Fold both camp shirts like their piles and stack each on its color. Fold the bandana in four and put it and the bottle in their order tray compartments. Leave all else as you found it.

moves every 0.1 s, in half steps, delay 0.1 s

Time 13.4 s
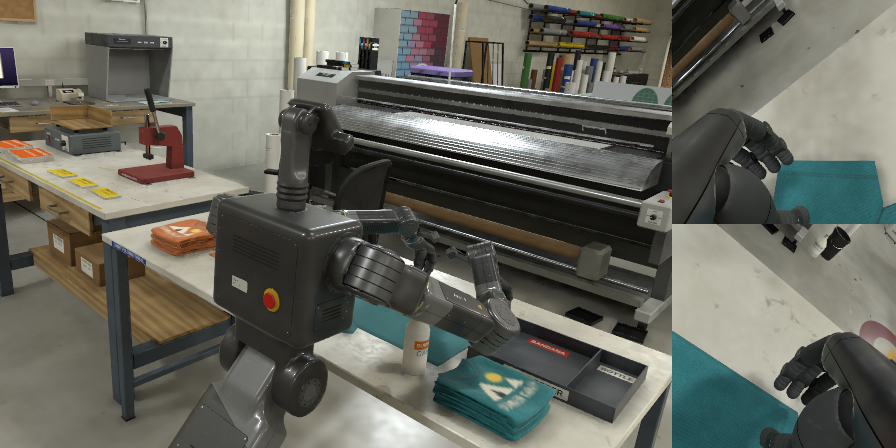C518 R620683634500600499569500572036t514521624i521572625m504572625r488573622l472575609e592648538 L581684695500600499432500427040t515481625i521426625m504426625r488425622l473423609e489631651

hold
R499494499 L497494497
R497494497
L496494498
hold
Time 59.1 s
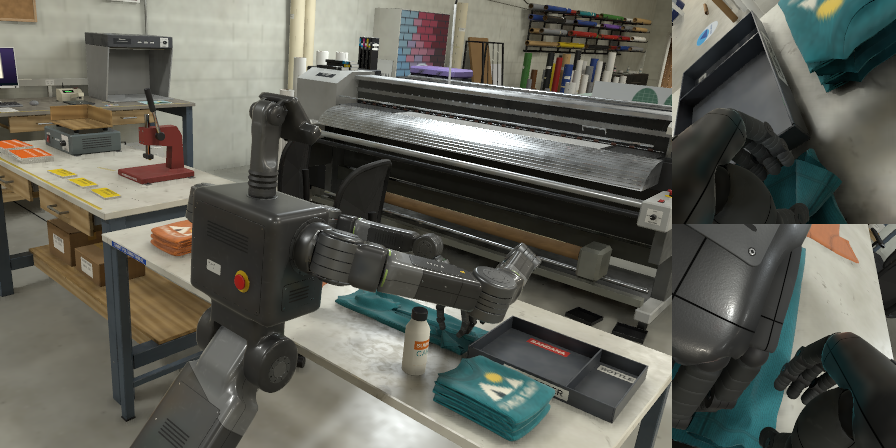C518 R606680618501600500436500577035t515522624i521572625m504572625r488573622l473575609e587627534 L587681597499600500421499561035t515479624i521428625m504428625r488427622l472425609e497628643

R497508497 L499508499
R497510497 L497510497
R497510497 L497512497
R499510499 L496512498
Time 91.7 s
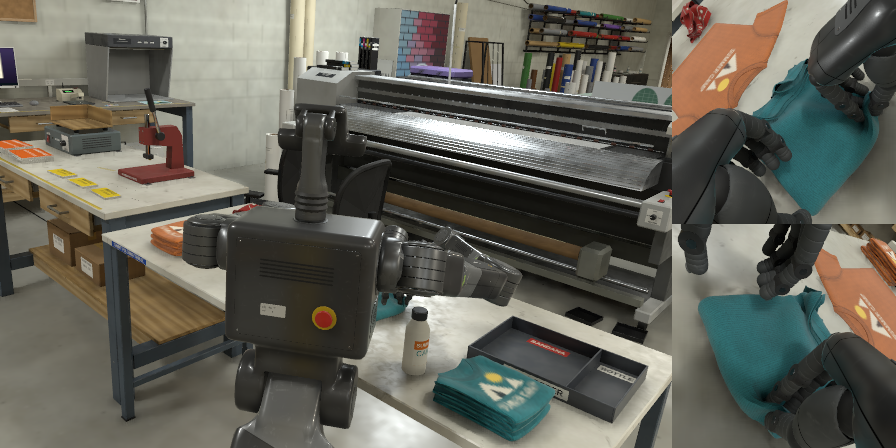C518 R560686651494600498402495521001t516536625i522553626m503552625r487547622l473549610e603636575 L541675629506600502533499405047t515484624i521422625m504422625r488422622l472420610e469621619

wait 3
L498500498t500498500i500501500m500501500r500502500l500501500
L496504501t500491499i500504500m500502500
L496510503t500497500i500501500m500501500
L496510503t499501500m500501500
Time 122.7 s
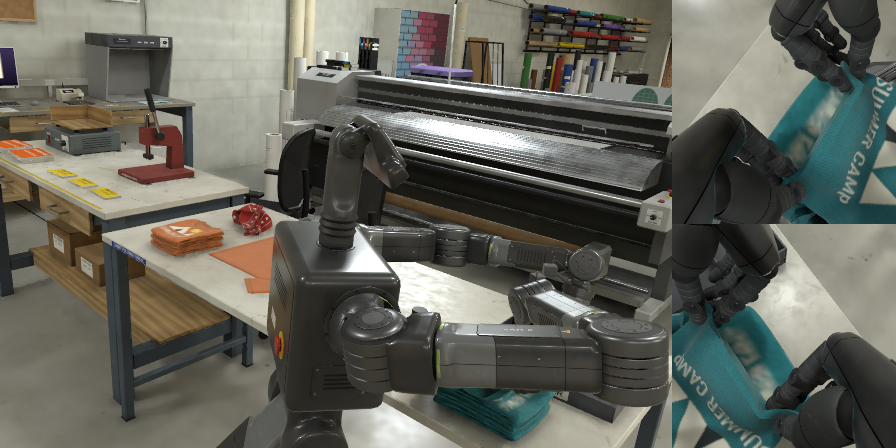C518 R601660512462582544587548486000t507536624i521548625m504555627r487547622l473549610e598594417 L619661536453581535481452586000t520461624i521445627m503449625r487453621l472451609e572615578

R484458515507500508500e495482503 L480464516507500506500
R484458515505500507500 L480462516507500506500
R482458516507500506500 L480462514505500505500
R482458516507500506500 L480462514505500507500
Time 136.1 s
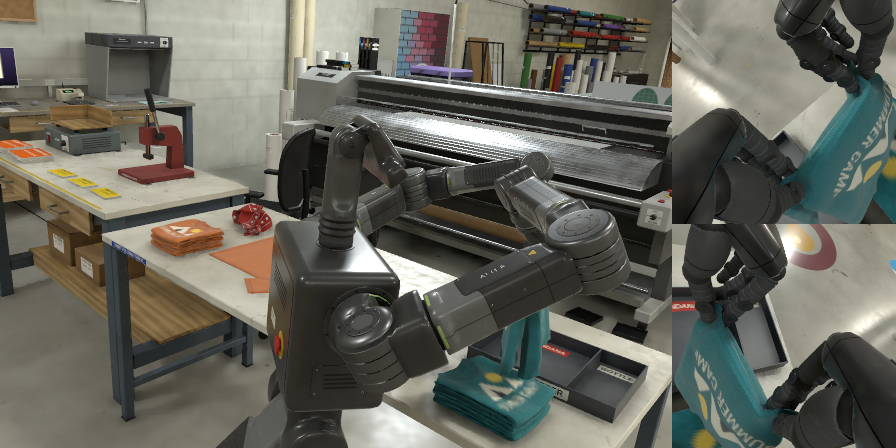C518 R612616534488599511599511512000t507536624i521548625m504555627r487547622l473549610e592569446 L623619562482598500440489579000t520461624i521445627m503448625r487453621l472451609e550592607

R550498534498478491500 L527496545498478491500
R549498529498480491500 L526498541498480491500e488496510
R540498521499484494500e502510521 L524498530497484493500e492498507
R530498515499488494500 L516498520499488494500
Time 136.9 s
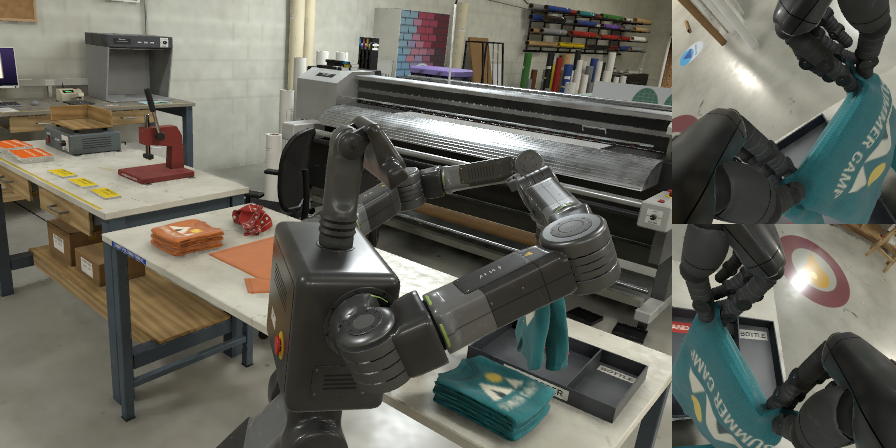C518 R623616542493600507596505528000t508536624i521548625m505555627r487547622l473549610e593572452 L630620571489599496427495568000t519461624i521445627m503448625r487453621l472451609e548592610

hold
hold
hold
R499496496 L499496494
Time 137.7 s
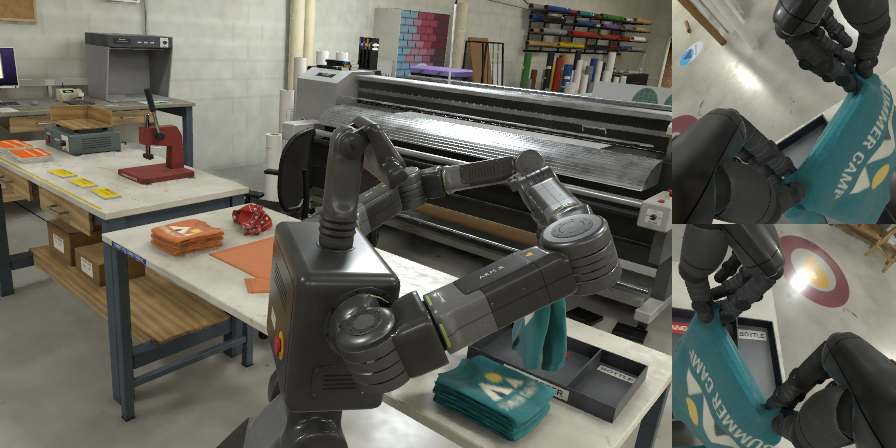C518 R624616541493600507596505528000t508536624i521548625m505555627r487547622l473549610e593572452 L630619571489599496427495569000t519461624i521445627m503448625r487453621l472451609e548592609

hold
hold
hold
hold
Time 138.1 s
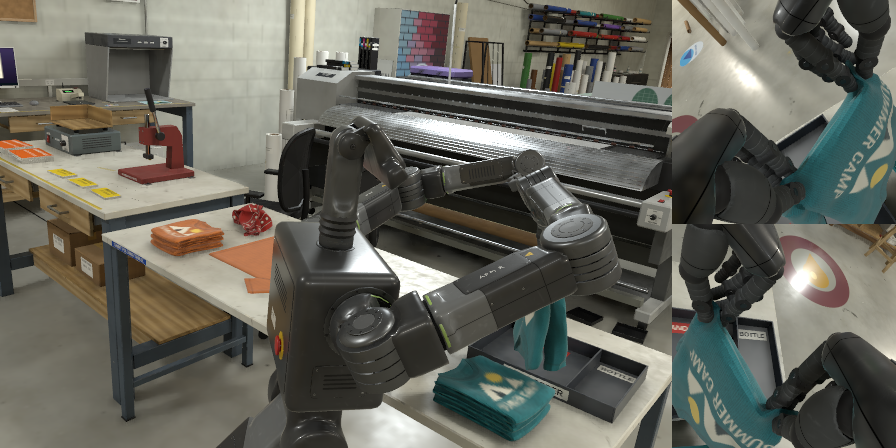C518 R624616542493600507596505528000t508536624i521548625m505555627r487547622l473549610e593572452 L630619571489599496427495569000t519461624i521445627m503448625r487453621l472451609e548592609

hold
hold
hold
hold
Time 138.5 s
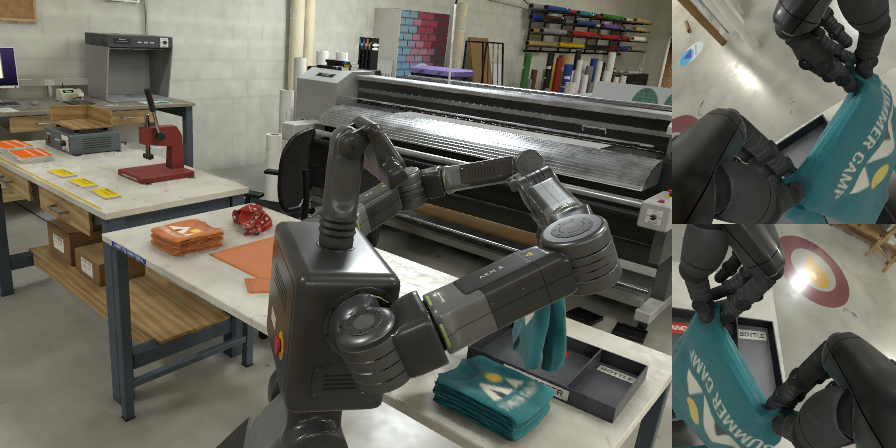C518 R624616542493600507596505528000t508536624i521548625m505555627r487547622l473549610e593572452 L630619571489599496427495569000t519461624i521445627m503448625r487453621l472451609e548592609

hold
hold
hold
hold
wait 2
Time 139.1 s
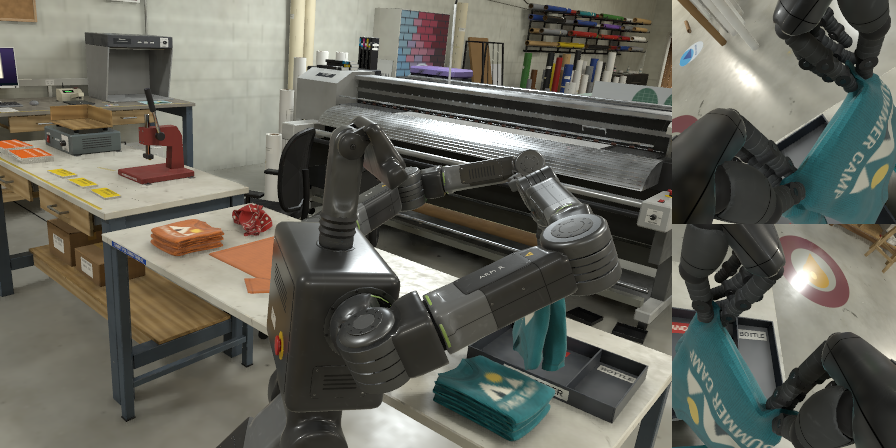C518 R624616542493600507596505528000t508536624i521548625m505555627r487547622l473549610e593572452 L630619571489599496427495569000t519461624i521445627m503448625r487453621l472451609e548592609

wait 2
B498503500
B495508500
B491515500
B487522500
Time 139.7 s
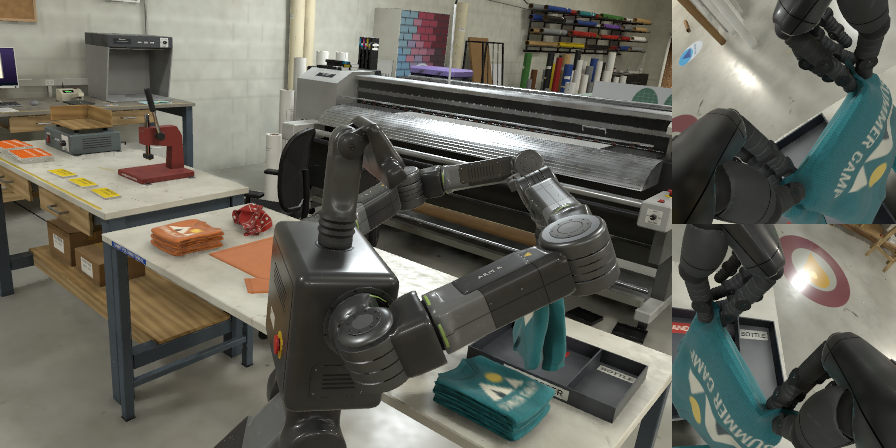C518 R622616543493599507596505528000t508536624i521548625m505555627r487547622l473549610e590572454 L629619572489599496427494569000t519461624i521445627m503448625r487453621l472451609e545592612

B483529500
B479535499
B475542499
B472547500
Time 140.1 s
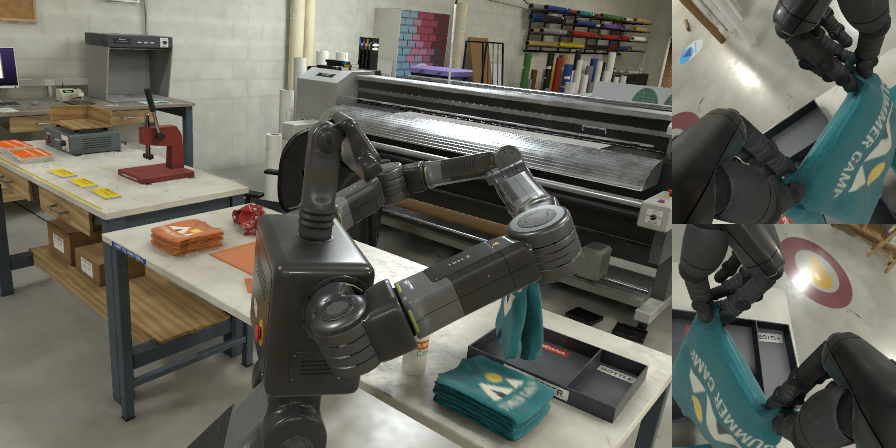C518 R610616555493599507596505527000t508536624i521548625m505555627r487547622l473549610e579572466 L617619584489599496427495569000t519461624i521445627m503448625r487453621l472451609e534592624

B469551500
B466555500
B465558499
B464561499
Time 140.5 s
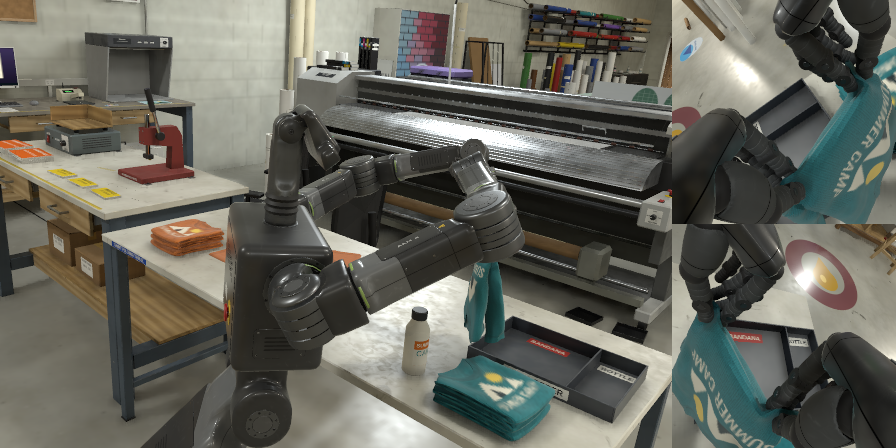C518 R592616574493599507596505527000t508536624i521548625m505555627r487547622l473549610e560572485 L599619604489599496428495569000t519461624i521445627m503448625r487453621l472451609e516592643

B463563499
B461565500
B461564500
B461564500
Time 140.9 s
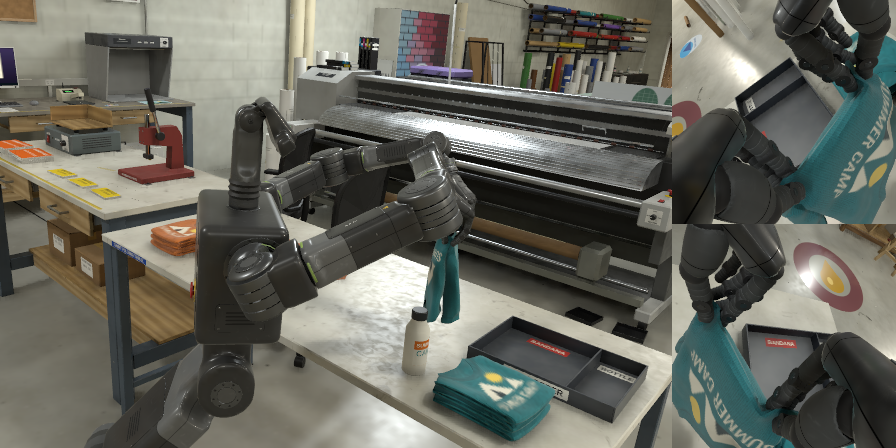C518 R571616597493599507596505527000t508536624i521548625m505555627r487547622l473549610e539572507 L578619626489599496428495569000t519461624i521445627m503448625r487453621l472451609e495592665

B463561499
B464560499
R499498496 B466557500
B468554500
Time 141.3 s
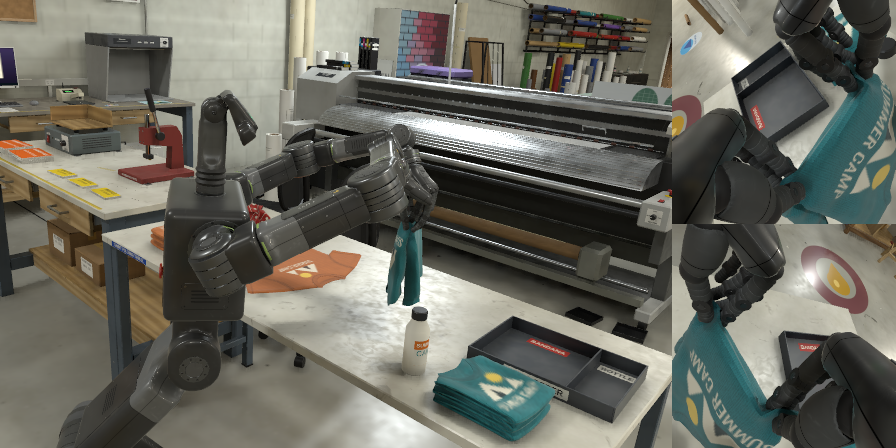C518 R550616618493600507596505527000t508536624i521548625m505555627r487547622l473549610e519572528 L557619647489599496428495569000t519461624i521445627m503448625r487453621l472451609e476592686

B470549500
B473545499
B477539500
B481533500
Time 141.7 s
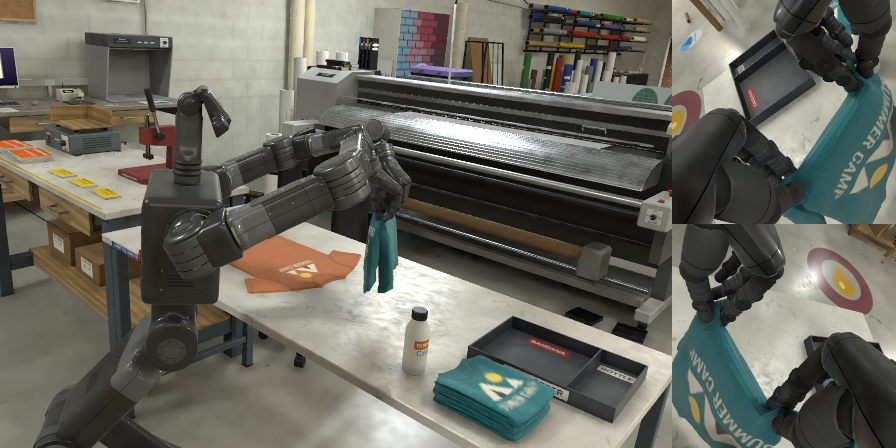C518 R535616634493600507596505527000t508536624i521548625m505555627r487547622l473549610e504572544 L542619663489599496428495569000t519461624i521445627m503448625r487453621l472451609e461592702

B484526500
B488520499
B492513500
hold
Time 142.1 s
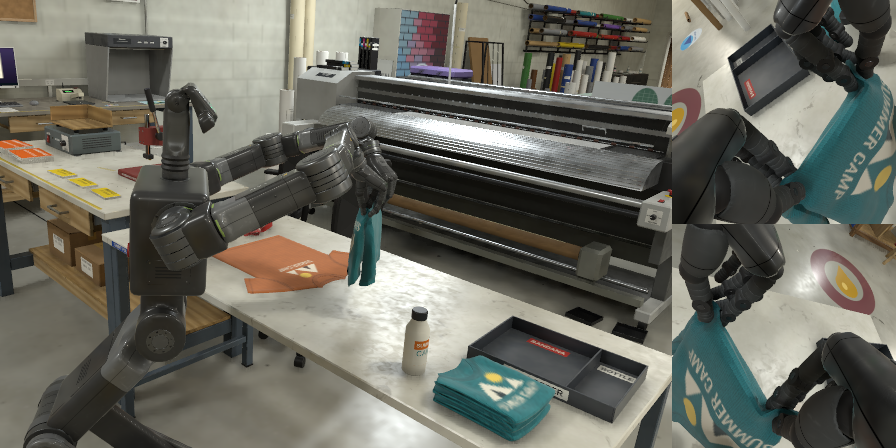C518 R528616641493600507596505527000t508536624i521548625m505555627r487547622l473549610e497572551 L535619670489599496428495569000t519461624i521445627m503448625r487453621l472451609e454592709

hold
hold
hold
hold
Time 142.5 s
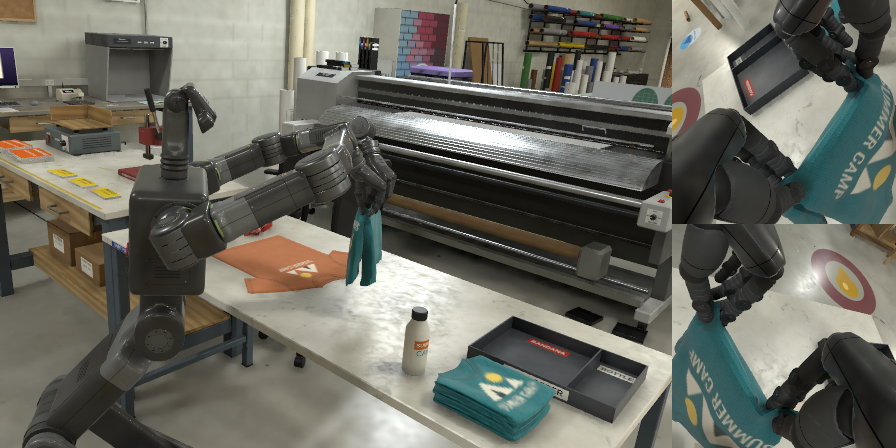C518 R529616641493599507596505527000t508536624i521548625m505555627r487547622l473549610e497572551 L536619670489599496428495569000t519461624i521445627m503448625r487453621l472451609e453592709

hold
hold
hold
hold
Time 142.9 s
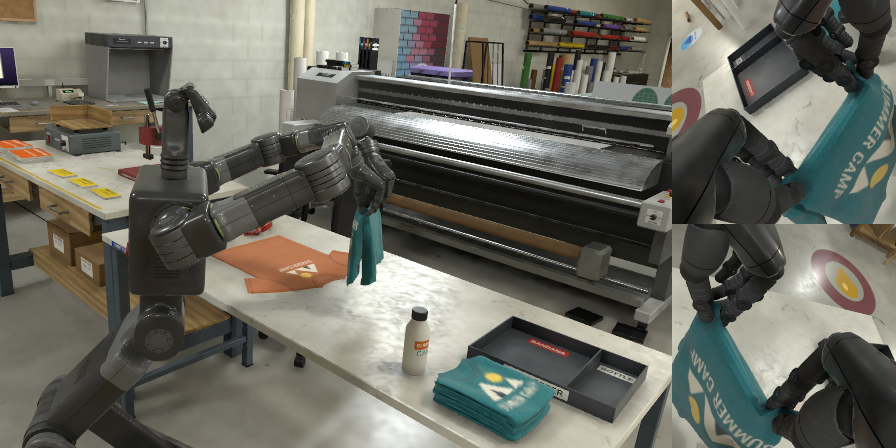C518 R528616642493600507596505527000t508536624i521548625m505555627r487547622l473549610e497572552 L535619671489599496428495569000t519461624i521445627m503448625r487453621l472451609e453592710

L499498496
hold
hold
hold
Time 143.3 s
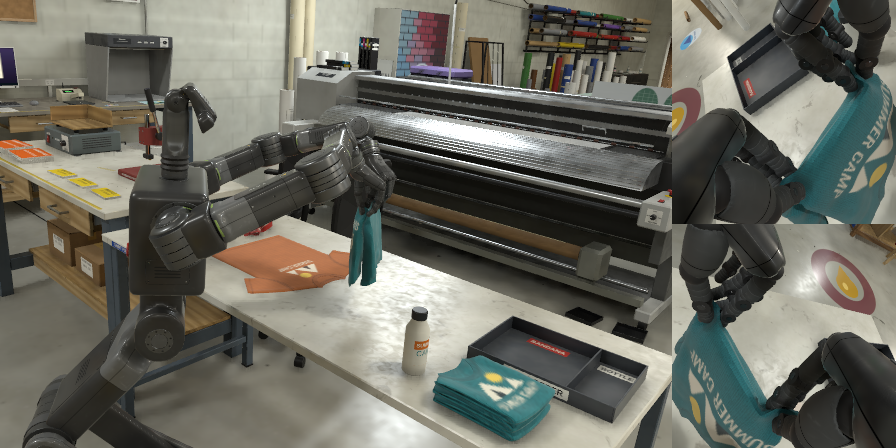C518 R528616641493600507596505527000t508536624i521548625m505555627r487547622l473549610e497572552 L535619670489599496428495569000t519461624i521445627m503448625r487453621l472451609e453592710

hold
hold
hold
hold
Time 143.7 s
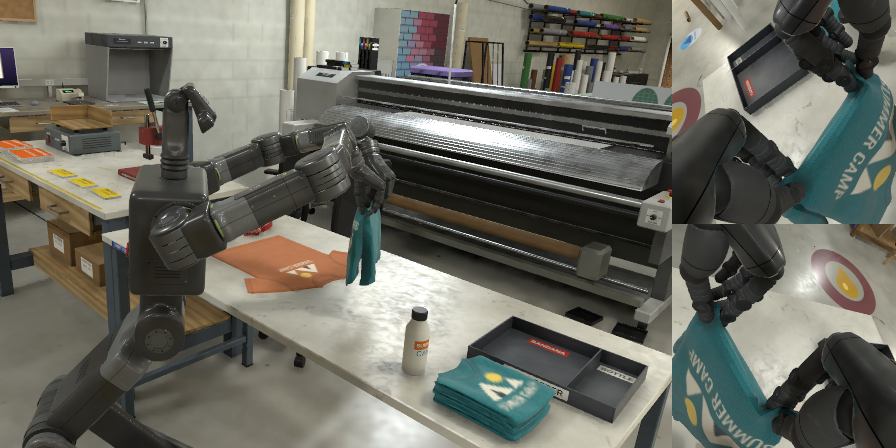C518 R528616641493600507596505527000t508536624i521548625m505555627r487547622l473549610e497572552 L535619670489599496428495569000t519461624i521445627m503448625r487453621l472451609e453592710

hold
hold
hold
hold
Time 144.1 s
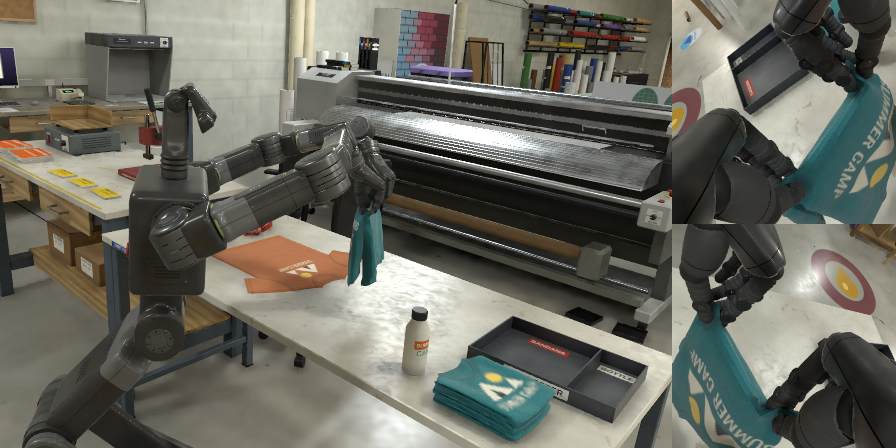C518 R528616641493600507596505527000t508536624i521548625m505555627r487547622l473549610e497572552 L535619670489599496428495569000t519461624i521445627m503448625r487453621l472451609e453592710

hold
hold
hold
hold
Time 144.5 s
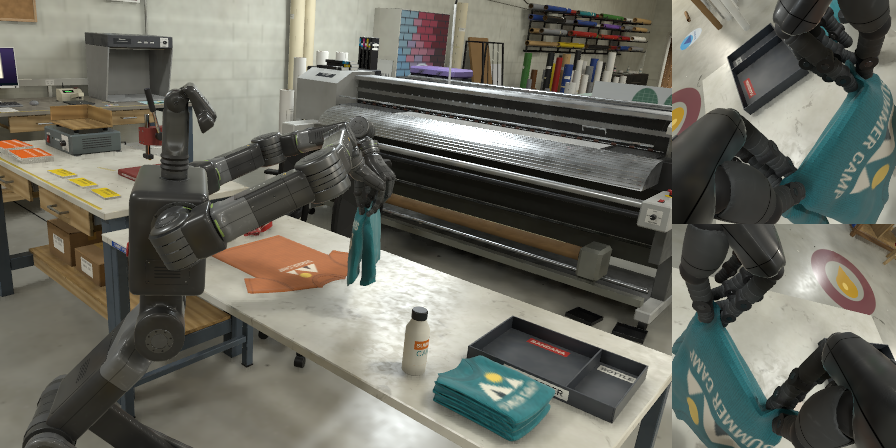C518 R528616641493600507596505527000t508536624i521548625m505555627r487547622l473549610e497572552 L535619670489599496428495569000t519461624i521445627m503448625r487453621l472451609e453592710

hold
hold
hold
hold
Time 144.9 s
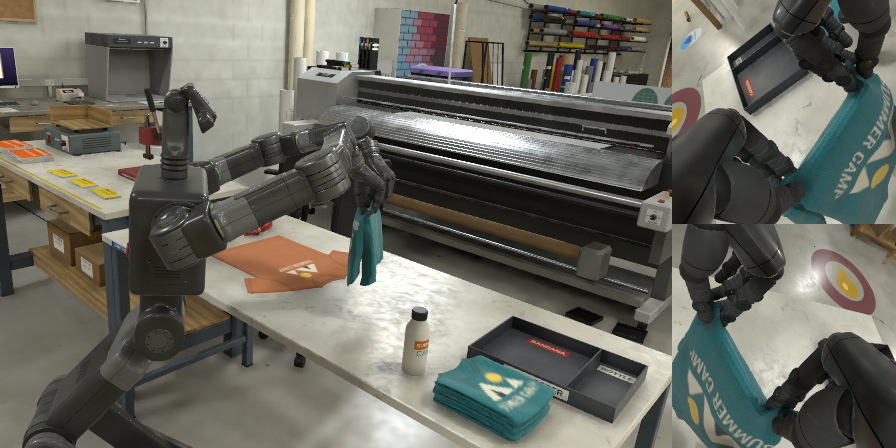C518 R528616641493600507596505527000t508536624i521548625m505555627r487547622l473549610e497572552 L535619670489599496428495569000t519461624i521445627m503448625r487453621l472451609e453592710

hold
hold
hold
hold
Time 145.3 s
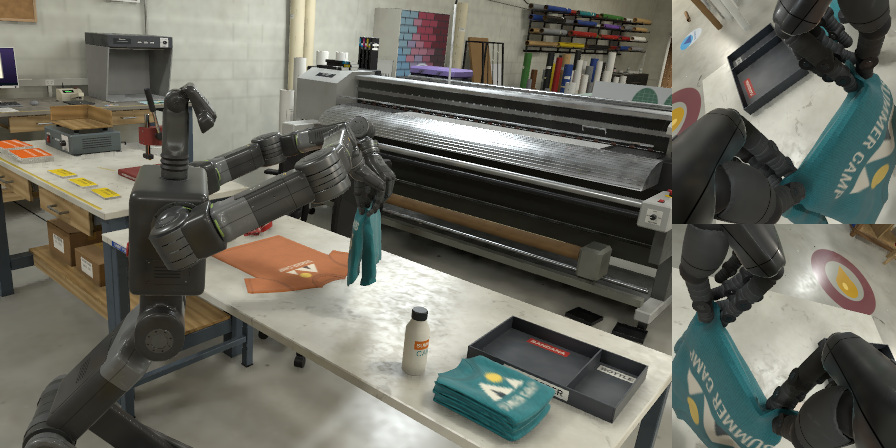C518 R528616641493600507596505527000t508536624i521548625m505555627r487547622l473549610e497572552 L535619670489599496428495569000t519461624i521445627m503448625r487453621l472451609e453592710

hold
hold
R480498500500502500500 L484496499500502500500
R460498504502504502500 L467498499502504500500
R433498508502506502500 L444498502502506502500
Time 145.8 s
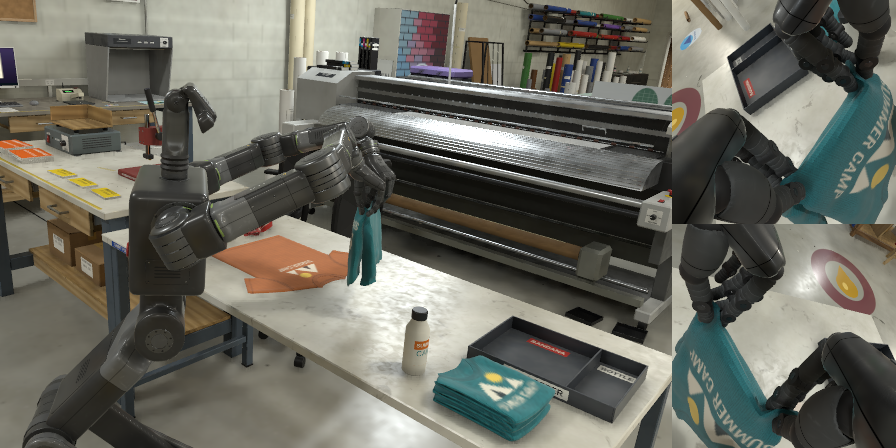C518 R526616641493599507596505526000t508536624i521548625m505555627r487547622l473549610e496572552 L534619670489599496428495569000t519461624i521445627m503448625r487453621l472451609e451592711

R416498511503508505500 L430500503503510505500
R404500510503512505500e484478517 L420500501503512505500
R402500508503512505500e482474519 L421502497503512505500
R405502504503512507500e481476521 L424502494503512507500
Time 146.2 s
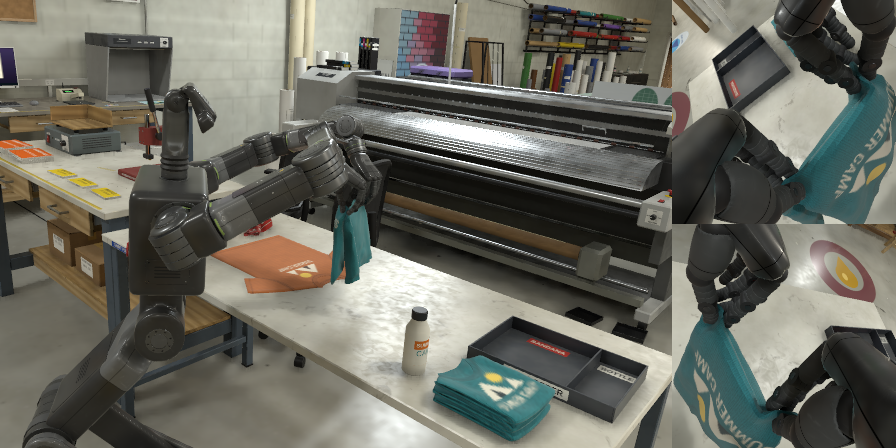C518 R510616644491599510598507520000t508536624i521548625m505555627r487547622l473549610e493568554 L521620671487599499433492574000t519461624i521445627m503448625r487453621l472451609e443594718

R411502503503512507500 L428502491503512507500
R418506501503512507500 L433504490503514507500
R425506498503512505500 L437506490503514507500e470500516
R429508497503512507500 L441508489503512507500
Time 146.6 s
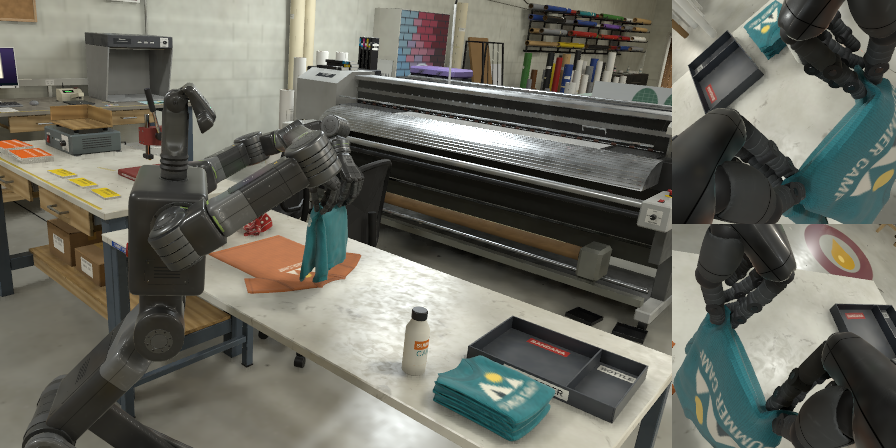C518 R494617645488599512599510512000t508536624i521548625m505555627r487547622l473549610e491564558 L507621670483599502440488579000t520461624i521445627m503448625r487453621l472451609e436595722

R433508496503512507500 L445508488503512507500
R440510493503512507500 L452510486503512507500
R444510492503512507500 L456510486503514507500
R449512491503512507500 L461512483503512505500
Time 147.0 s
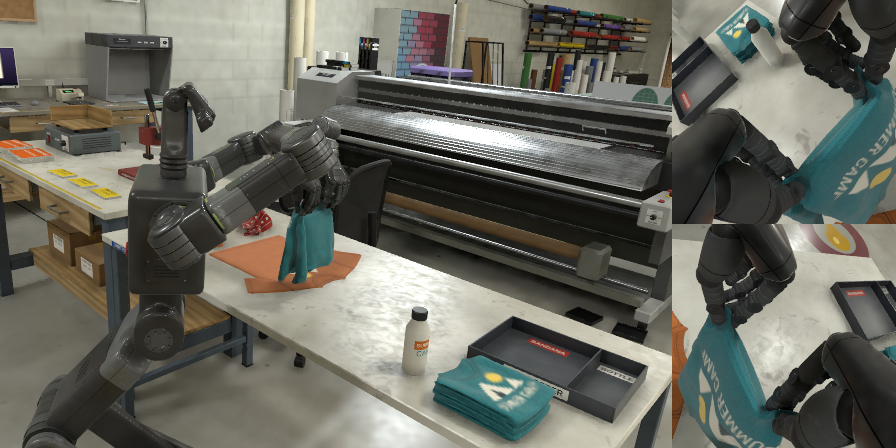C518 R482619644485598516599514504000t507536624i521548625m505555627r487547622l473549610e489563561 L497623669479598505447484583000t520461624i521445627m503448625r487453621l472451609e432595723

R453512488503512507500 L465512484503512505500
R457512489503512505500 L468512485503512505500
R462512488503512505500 L470512485503512507500
R466514489503512505500e490492510 L477514485505512507500
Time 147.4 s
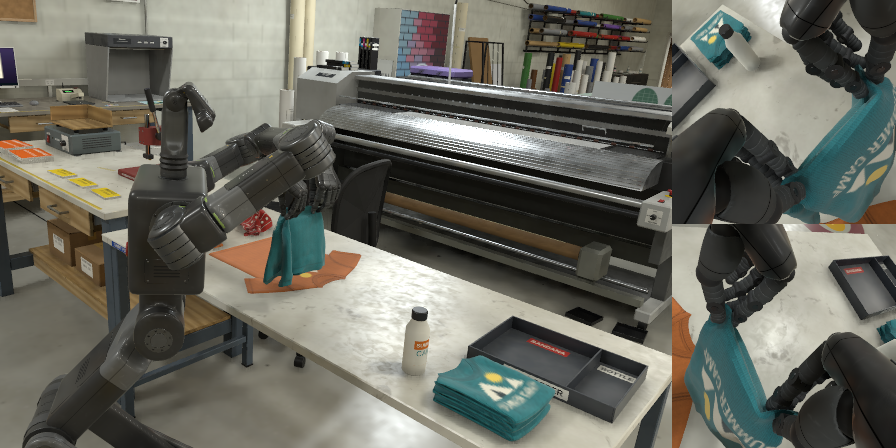C518 R473622643483597519598518497000t507537624i521548625m505555627r487547622l473549610e488562563 L490626666477597509454481587000t520461624i521445627m503448625r487453621l472451609e431596724

R470514487503512507500 L481514486503512507500
R476514489503512507500 L485514484503514505500
R480514490503512507500 L486514487503514505500
R486516491503512505500 L488514487505512505500e509498496
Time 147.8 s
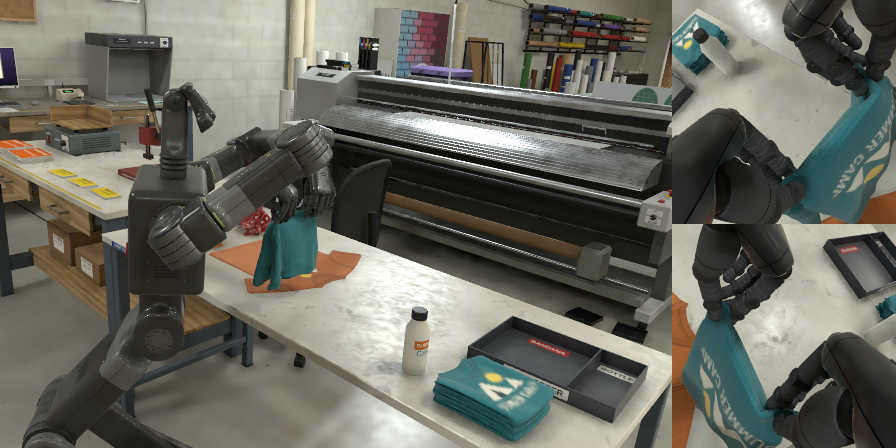C518 R468625641481596522597522489000t507537624i521548625m505555627r487547622l473549610e487562564 L487629664474596513463478590000t520461624i521445627m503448625r487453621l472451609e433597723

R490516490503512505500 L492514490503512507500e509498496
R491516492503512505500 L496514491503512505500e511498494
R495516493503510507500 L500518492503510505500
R506518489503506505500 L507520487503506505500
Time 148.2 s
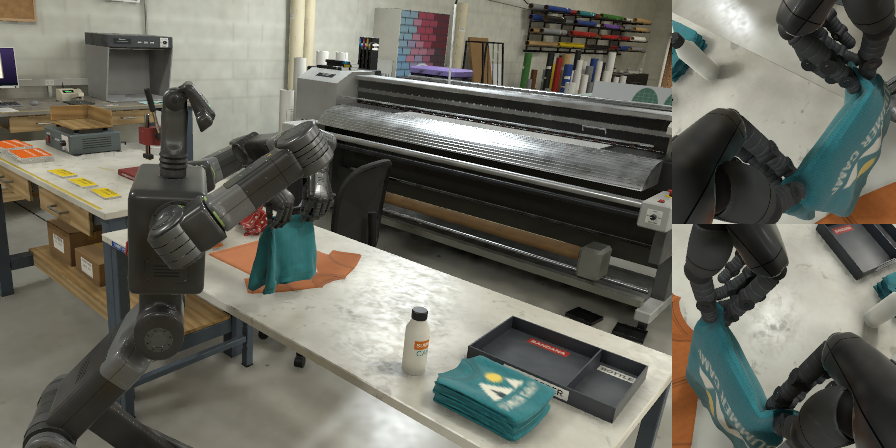C518 R466629640480595526595525482000t507537624i521548625m505555627r487547622l473549610e487563565 L485632663472594517471475592000t520461624i521445627m503448625r487453621l472451609e435597722

R516520481503504505500 L516522481
R527524471 L527526471503502503500
R537528463503500503500 L535528462503500503500
R540530457503498503500 L540528457503500503500
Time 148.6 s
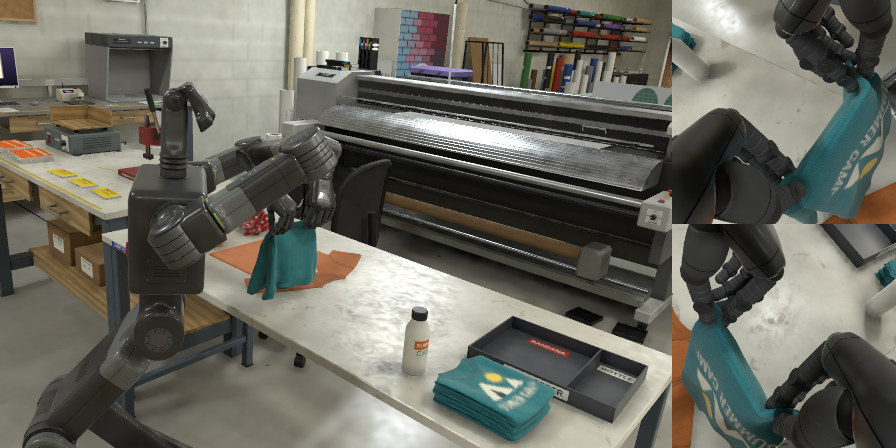C518 R469633637478594527594528480000t507537624i521548625m505555627r487547622l473549610e491566560 L489637659470593519474472592000t520461624i521445627m503449625r487453621l472451609e442598719

R542528456503500503500 L542528456503500503500
R540526457503500503500 L540528457503500503500
R537526461503500505500 L535528462503500503500e542502468
R533526462503500505500 L532528466503500503500
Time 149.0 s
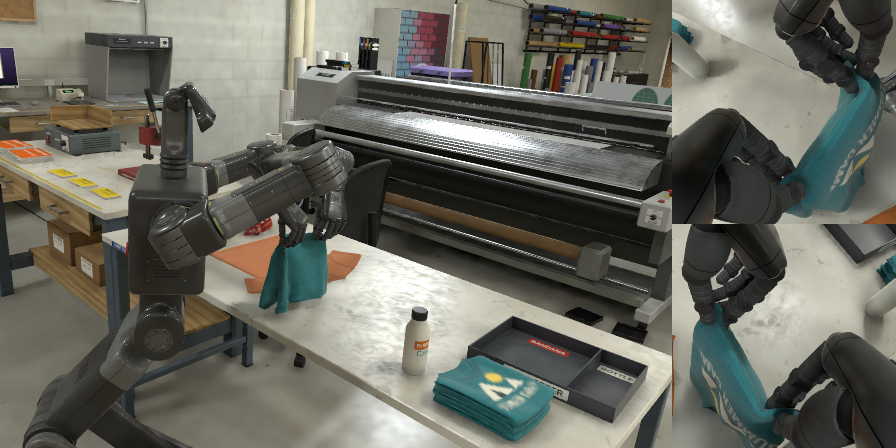C518 R478639629476592530593530481000t507537624i521548625m505555627r487547622l473549610e497571549 L497643651467592521474469592000t520461624i521445627m503449625r487453621l472451609e452600712

R532526464505500505500 L531524468505500503500
R532524464505500503500 L532524466505500503500
R532524464505500505500 L530524466505500503500
R530526464505500505500e507522448 L530524466505500505500
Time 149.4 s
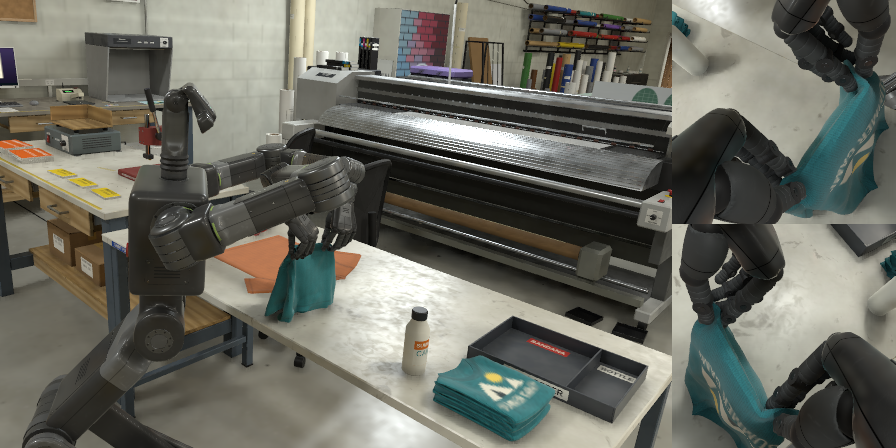C518 R484644623473591532592534482000t507537624i521548625m505555627r487547622l473549610e500577539 L503648646465590524475466591000t520461624i521445627m503449625r487453621l472451609e459601706

R532528464505500505500 L530524467505500505500
R532528464505500503500 L530526467
R534530464503500503500 L529528469503500503500
R532532466503500503500 L531528470503500503500
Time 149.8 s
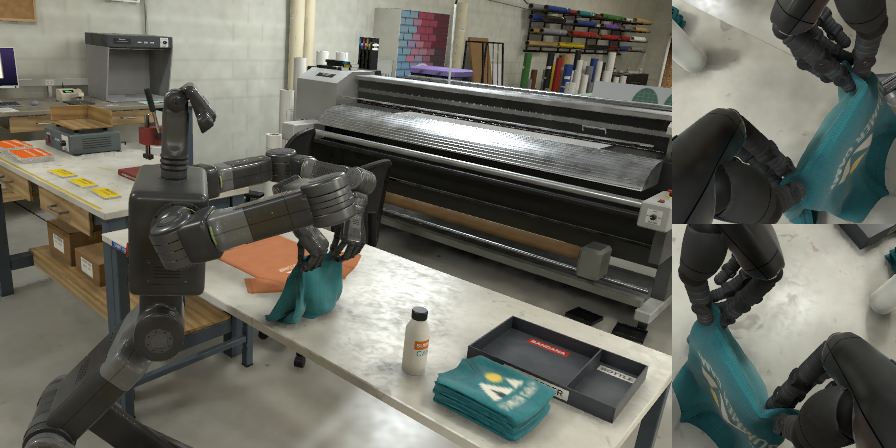C518 R491650616470589535591538483000t507537624i521548625m505555627r487547622l473549610e501582529 L509653640462588526476463590000t520461624i521445627m503449625r487453621l472451609e466603698

R533532468 L531530472
R531534470502500502500 L531530472504500501500
R531532470502502502500 L528532473e526510456
R529534471 L529532471502500500500e526512454
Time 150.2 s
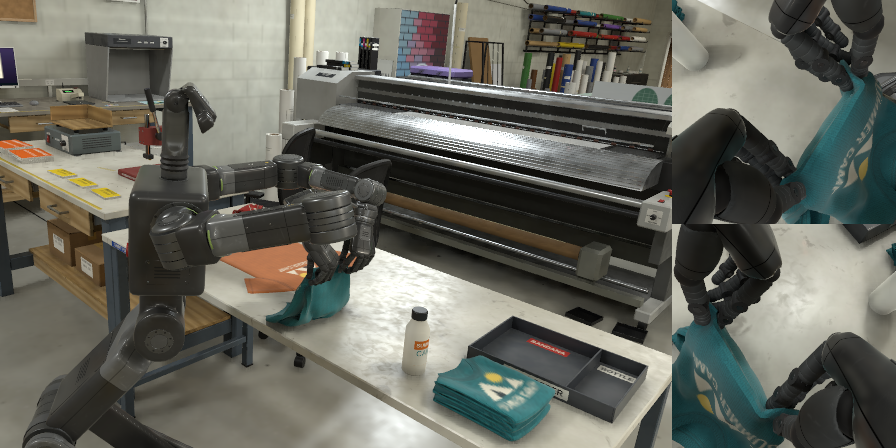C518 R497657611468588536590540484000t507537624i521548625m505555627r487547622l473549610e501588521 L515659634460587529477460589000t520461624i521445627m503449625r487453621l472451609e472606689

R529532471502500502500 L528532473502500500500e527514453
R527536471502500502500 L529532471502500502500
R529532471 L529528471
R527536471502500500500 L527530471502500500500
